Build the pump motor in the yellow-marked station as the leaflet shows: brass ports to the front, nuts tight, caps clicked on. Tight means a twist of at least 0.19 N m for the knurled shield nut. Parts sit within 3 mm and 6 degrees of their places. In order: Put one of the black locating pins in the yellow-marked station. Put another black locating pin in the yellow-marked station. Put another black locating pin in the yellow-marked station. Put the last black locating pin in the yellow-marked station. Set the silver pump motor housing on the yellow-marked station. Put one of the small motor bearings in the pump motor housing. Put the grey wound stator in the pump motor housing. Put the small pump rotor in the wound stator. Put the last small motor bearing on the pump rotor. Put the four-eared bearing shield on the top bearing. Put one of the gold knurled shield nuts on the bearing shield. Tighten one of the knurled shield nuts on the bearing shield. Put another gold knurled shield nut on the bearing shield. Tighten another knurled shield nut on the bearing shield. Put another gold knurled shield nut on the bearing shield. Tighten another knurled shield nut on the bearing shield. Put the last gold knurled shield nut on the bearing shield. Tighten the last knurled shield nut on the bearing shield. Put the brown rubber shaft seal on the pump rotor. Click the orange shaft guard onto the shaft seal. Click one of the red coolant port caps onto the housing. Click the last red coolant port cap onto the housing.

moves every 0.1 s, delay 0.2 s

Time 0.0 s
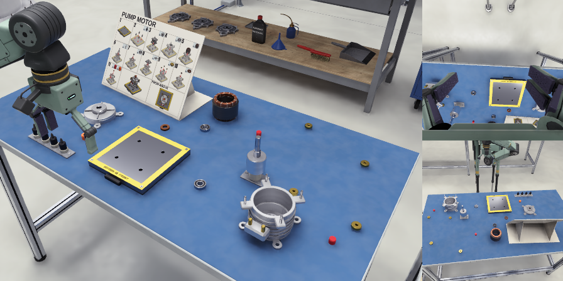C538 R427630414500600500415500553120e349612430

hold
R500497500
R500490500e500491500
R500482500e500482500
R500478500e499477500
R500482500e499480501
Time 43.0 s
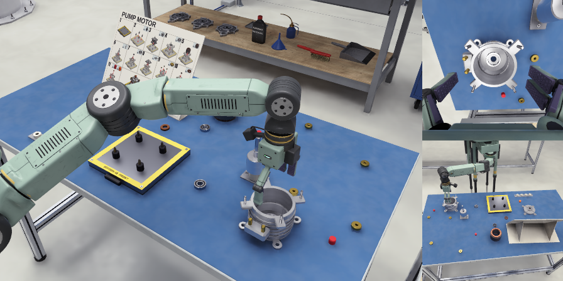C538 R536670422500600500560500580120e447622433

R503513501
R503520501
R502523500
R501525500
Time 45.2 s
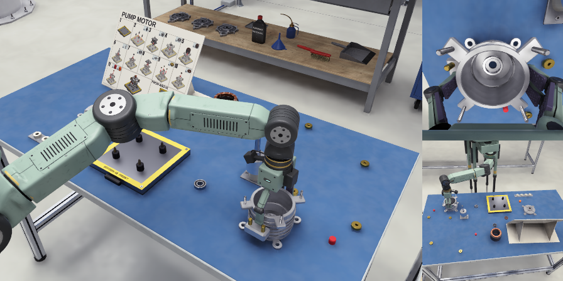C538 R537687422500600500560500580109e448629436

R484482505
R476479509
R466479513500499500500
R459479517
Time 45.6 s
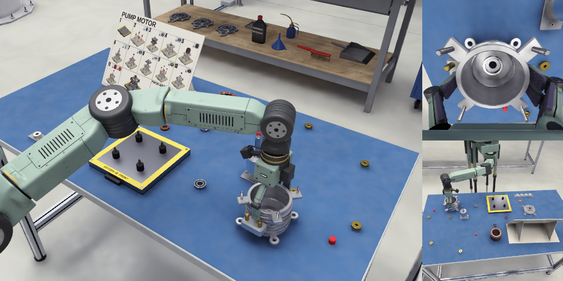C538 R534684423500600500560500580109e445627438

R454482519
R453483522e457495526
R451483523499499501500e456503527
R451484526
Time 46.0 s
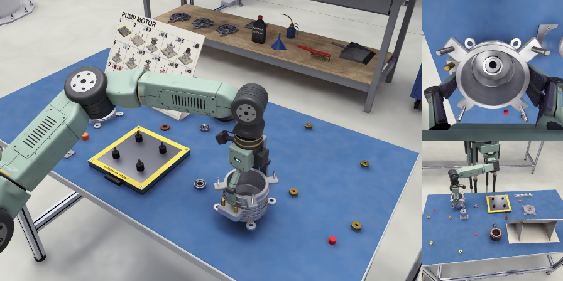C538 R518677430501600501560499580109e429619447

R452484527
R453485528
R454485529500499501500
R454487531
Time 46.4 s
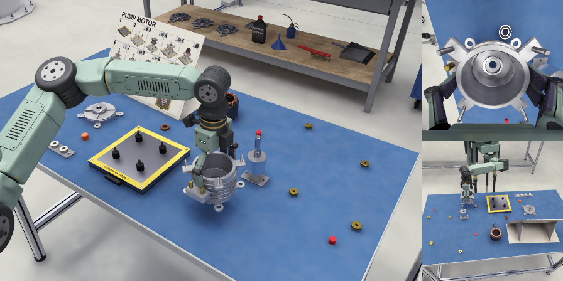C538 R499672440501600500559499581109e410619457

R455487532
R455488533e456504506
R457489534e459505504
R458490536499499501500
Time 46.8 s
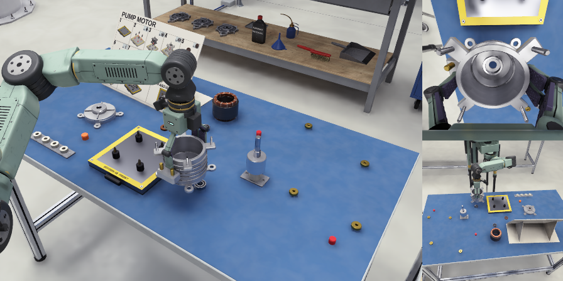C538 R480668453501600501558499581109e390617460

R459491537
R459492538
R463495536500499500500
R467496535
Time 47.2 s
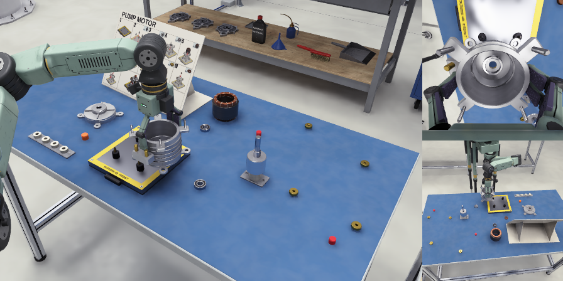C538 R462665467500600500558500582109e373619461

R473499529
R479502523
R486505515
R493505508
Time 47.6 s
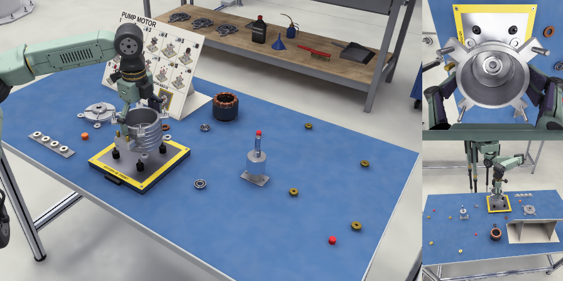C538 R448665481500600500557500582109e362621460

R497502503
hold
hold
R500496499
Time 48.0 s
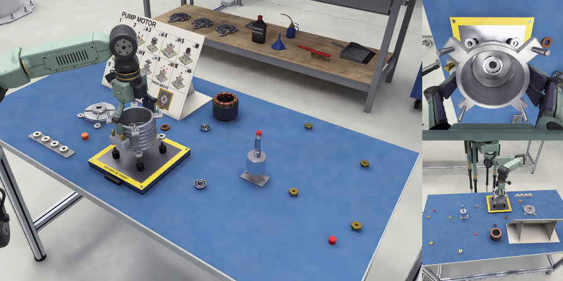C538 R444668486500600500557500582109e359623460

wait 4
R499496499
hold
hold
R500496499
hold
hold
R499498499
R499500498
R499502499
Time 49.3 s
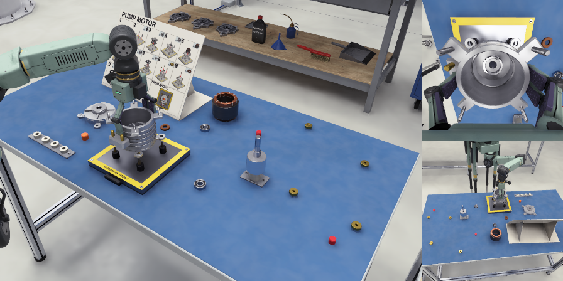C538 R444668485500600500557500582109e359623460

R500502499
R500502500
R500502500
R499502500
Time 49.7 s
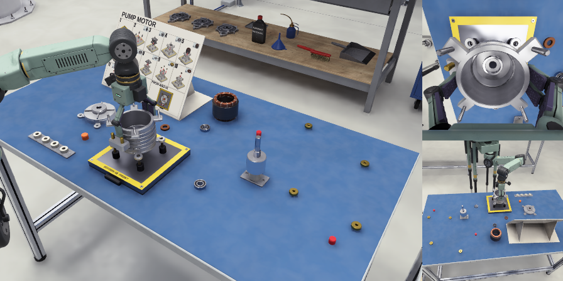C538 R444670485500600500557500582109e358624460

R499501499
R500501499
R500502499
R500502499
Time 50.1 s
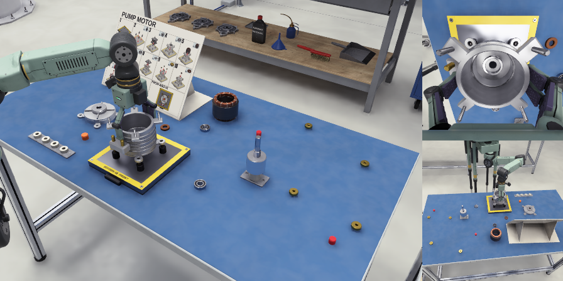C538 R444673485500600500557500582109e358625460

R499502499e500506502
R500501500e500506502
R500502500e500503501
R500502500
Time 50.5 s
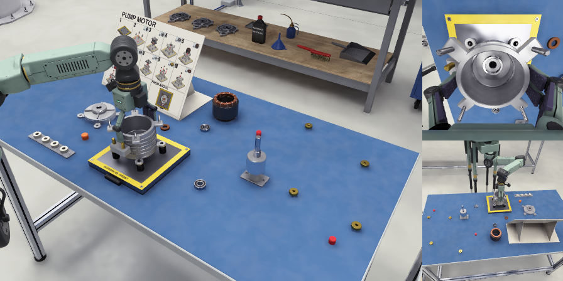C538 R444675485500600500557500582109e358627461

R499501499
R500501499
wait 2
R500499499
R500500500500500500514
hold
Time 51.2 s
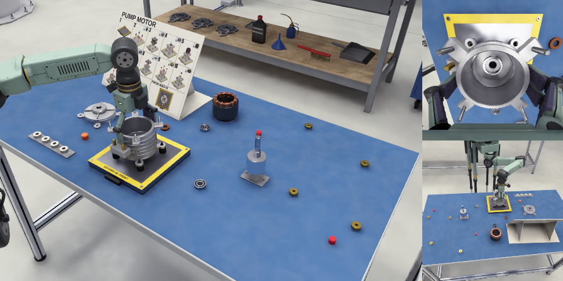C538 R444676485500600500557500582109e358627461

hold
hold
R499500500
hold
